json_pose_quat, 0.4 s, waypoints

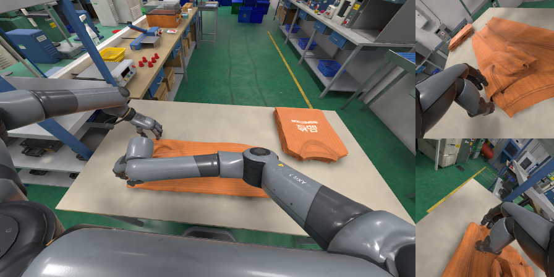R 327 337 59, 0 0 -100, 5 100 0, 41, tips 17 18 124, 26 75 125, 6 76 124, -15 76 121. L 542 332 56, 0 0 -100, -9 100 0, 43, tips 17 -17 124, 26 -77 124, 6 -77 124, -15 -77 121. Base. Head 5 52. Camera 125 7 611, 61 5 -79, 9 -100 0
{"right": {"position": [0.327, 0.337, 0.059], "rotation": [0.002, -0.027, -1.000, -0.001], "gripper": 0.041, "thumb": [0.017, 0.018, 0.124], "index": [0.026, 0.075, 0.125], "middle": [0.006, 0.076, 0.124], "ring": [-0.015, 0.076, 0.121]}, "left": {"position": [0.542, 0.332, 0.056], "rotation": [0.001, 0.043, -0.999, -0.001], "gripper": 0.043, "thumb": [0.017, -0.017, 0.124], "index": [0.026, -0.077, 0.124], "middle": [0.006, -0.077, 0.124], "ring": [-0.015, -0.077, 0.121]}, "base": [0.000, 0.000, 0.000], "head": [0.088, 0.909]}

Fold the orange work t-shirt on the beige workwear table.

{"right": {"position": [0.323, 0.351, 0.045], "rotation": [-0.002, 0.024, -1.000, -0.003], "gripper": 0.040, "thumb": [0.017, 0.019, 0.124], "index": [0.026, 0.074, 0.125]}, "left": {"position": [0.543, 0.332, 0.042], "rotation": [0.001, 0.022, -1.000, -0.001], "gripper": 0.026, "thumb": [0.017, -0.027, 0.122], "index": [0.026, -0.071, 0.124], "middle": [0.006, -0.074, 0.124], "ring": [-0.015, -0.072, 0.121]}, "head": [0.086, 0.908]}
